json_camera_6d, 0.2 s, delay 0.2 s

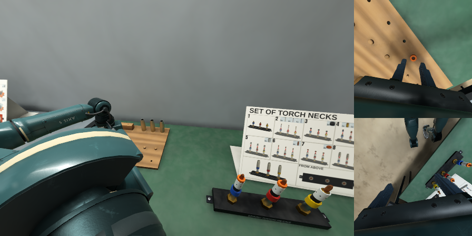R 326 154 29, 0 85 53, -64 -40 65, 110. L -293 135 573, 1 85 53, -87 27 -42, 35. Base. Head 50 32. Camera 487, 0 -85 -53
{"right": {"position": [0.326, 0.154, 0.029], "rotation": [-0.765, 0.341, -0.546, -0.644, -0.405, 0.649], "gripper": 0.110}, "left": {"position": [-0.293, 0.135, 0.573], "rotation": [0.495, 0.457, -0.739, -0.869, 0.266, -0.418], "gripper": 0.035}, "base": [0.000, 0.000, 0.000], "head": [0.871, 0.558]}

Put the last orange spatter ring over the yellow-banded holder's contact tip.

{"right": {"position": [0.326, 0.154, 0.029], "rotation": [-0.765, 0.341, -0.546, -0.644, -0.405, 0.649], "gripper": 0.110}, "left": {"position": [-0.294, 0.159, 0.589], "rotation": [0.495, 0.456, -0.739, -0.869, 0.266, -0.418], "gripper": 0.035}, "base": [0.000, 0.000, 0.000], "head": [0.870, 0.558]}
